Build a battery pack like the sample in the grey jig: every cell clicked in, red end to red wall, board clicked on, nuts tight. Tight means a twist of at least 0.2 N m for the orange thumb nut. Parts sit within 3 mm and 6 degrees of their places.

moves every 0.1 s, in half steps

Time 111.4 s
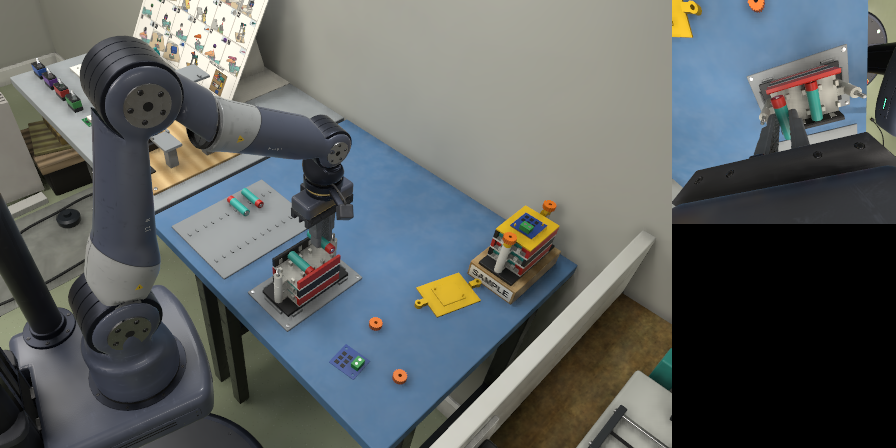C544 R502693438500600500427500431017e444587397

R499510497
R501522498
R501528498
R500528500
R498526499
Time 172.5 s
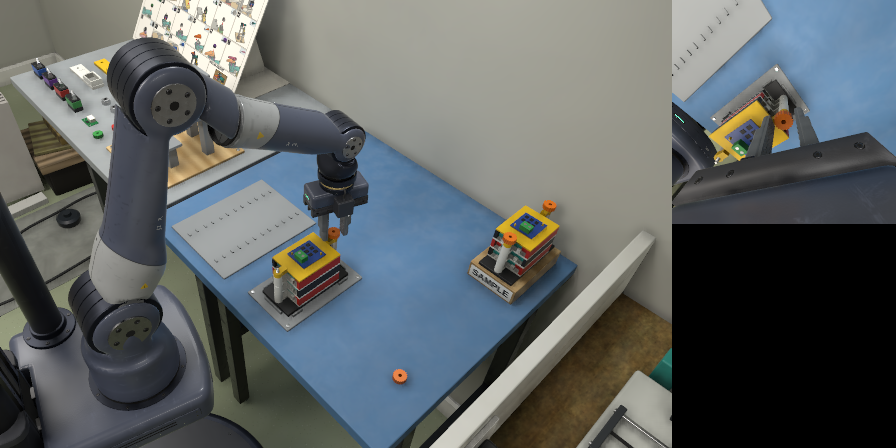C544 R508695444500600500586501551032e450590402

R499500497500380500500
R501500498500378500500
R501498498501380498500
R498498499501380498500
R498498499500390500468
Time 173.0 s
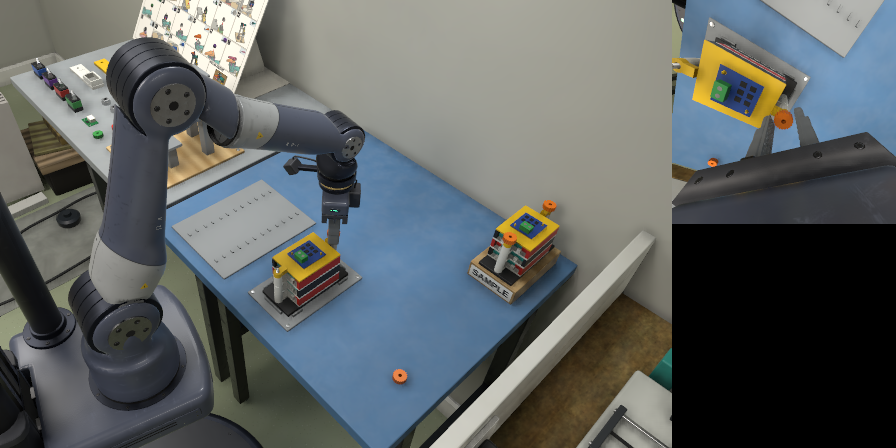C544 R508695444500600500491500600032e450590402

R501500498500430500500
R501500498
hold
R498500499500508500500
R498500499500550500500
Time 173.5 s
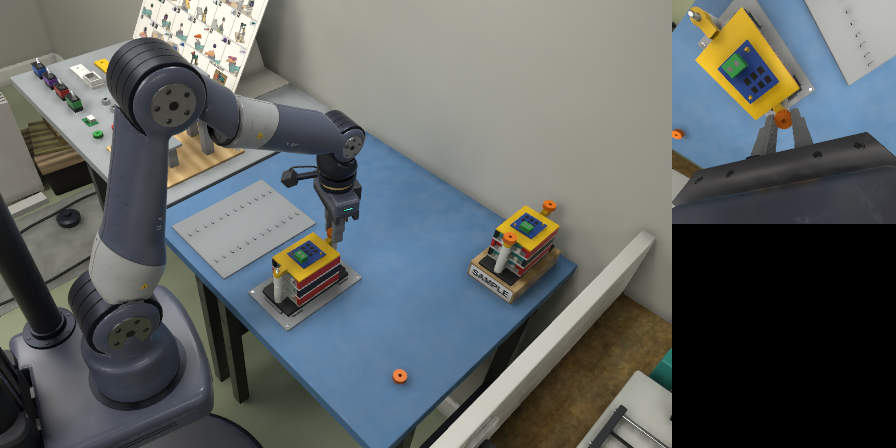C544 R508695443500600500463500593022e450590402

R498500499502596501500
R498500499502618501500
R498500499502620501500
R498500499502620501500
R498500499502622501500
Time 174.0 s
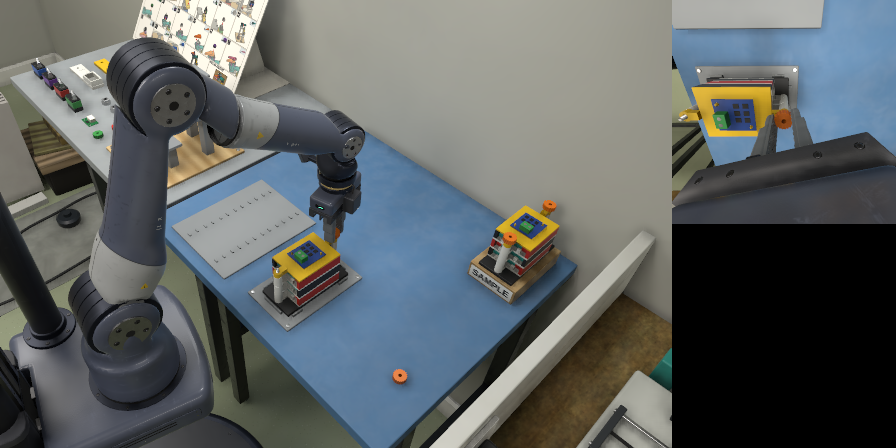C544 R508695443500600499560500580022e450590402

R500500500502618501500
R500500500502620501500
R499500502502620501500
R499500502502618501500
R500500500502620501500
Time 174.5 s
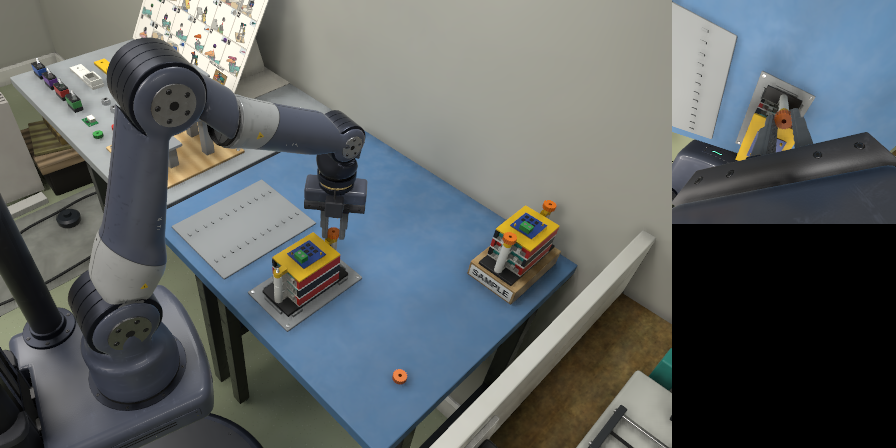C544 R508695443500600499598500481022e450590402

R500500500502620501500
R500500500500622500500
R500500500500620500500
R500500500501620498500
R500500500501620498500
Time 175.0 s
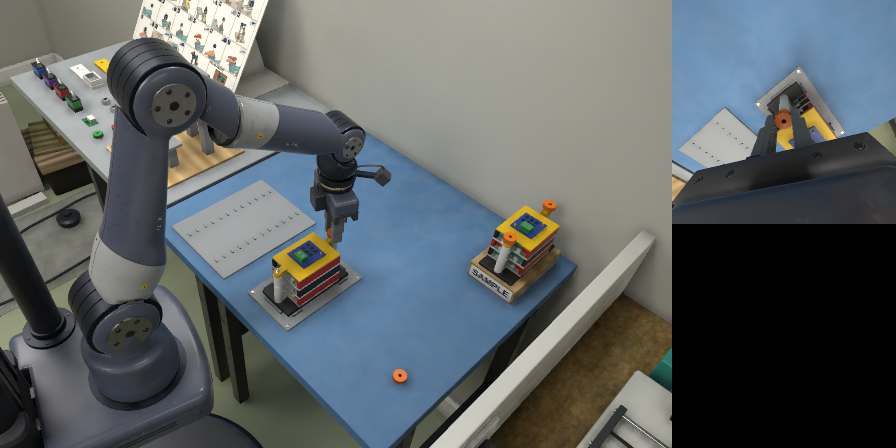C544 R508695443500600499526499403022e450590402

R500500500500620500500
R500500500500620500500
R500500500500622500500
R500500500500618500500
R500500500500618500500
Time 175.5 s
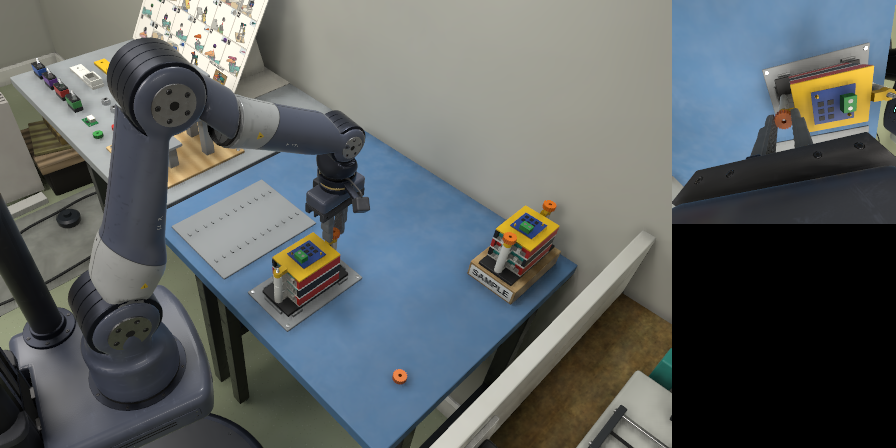C544 R508695443500600500424499435022e450590402

R500500500500620500500
R501500498500618500500
R501500498500620500500
R500500500500622500500
R498500499500610500500
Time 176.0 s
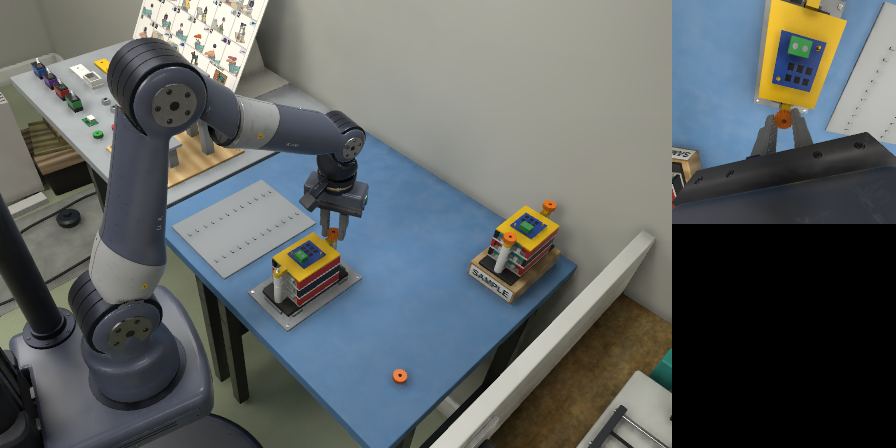C544 R508695443500600500408500539022e450590402

R498500499500572500500
R498500499500526500500
hold
hold
R498500499500500500514
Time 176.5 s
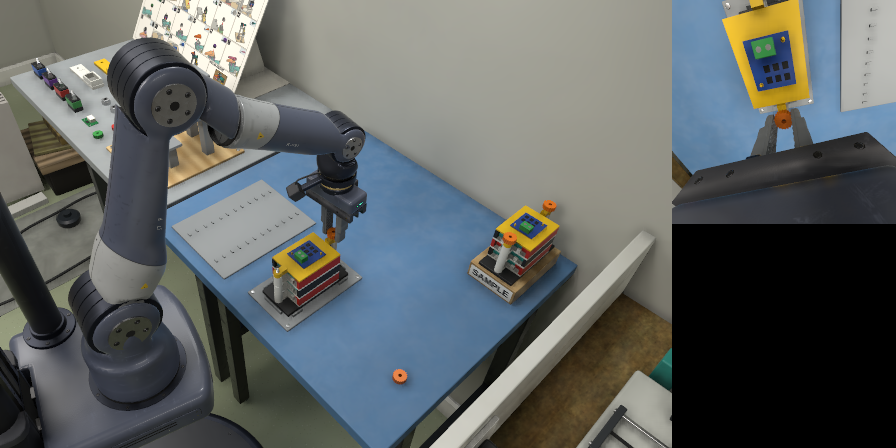C544 R508695443500600500426500567022e450590402

R498500499500500500510
hold
hold
R501498498500492500500
R501498498500454500500
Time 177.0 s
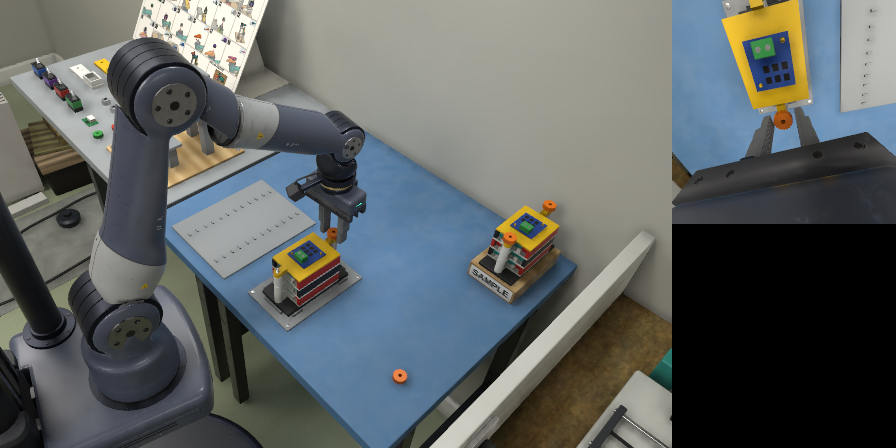C544 R508695444500600500424500565032e450590402

R501500498500414500500
R499500497500396500500
R499498497500392500500
R498498499500390500500
R500500500500390500500
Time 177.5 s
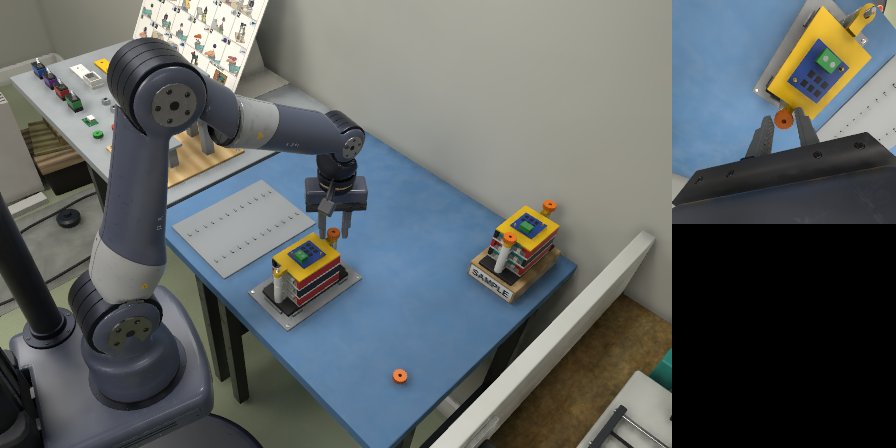C544 R508695444500600499402500480032e450590402

R501500498502388501500
R501498498502398501468
R499498497500438500500
R498500499500476500500
R500500500
